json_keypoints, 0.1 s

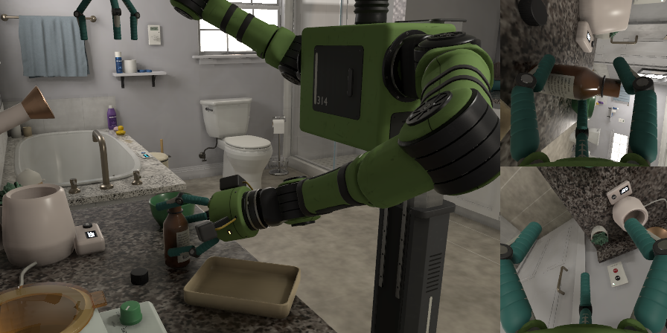R 503 -241 385, 0 0 -100, 0 100 0, 102. L 470 22 74, 67 -67 -30, 47 7 88, 78. Camera 671 736 377, -42 -87 -26, -90 44 -1
{"right": {"points": [502.6, -240.8, 504.7, 502.6, -301.8, 384.8, 502.6, -179.9, 384.7]}, "left": {"points": [388.9, 103.2, 110.6, 492.8, 25.9, 117.5, 446.8, 18.7, 31.2]}}

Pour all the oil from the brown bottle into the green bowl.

{"left": {"points": [396.3, 94.2, 100.2, 500.3, 17.0, 104.9, 453.5, 10.9, 19.0]}}
